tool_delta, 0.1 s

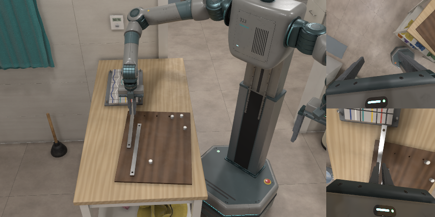R -169 1180 1358, -1 100 0, 100 1 0, 10. L 482 785 723, 0 100 0, -73 0 68, 128. Base. Camera 1262, 0 65 76, 100 0 0

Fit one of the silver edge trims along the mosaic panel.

R483498501 L499500499500500500500 B500500500
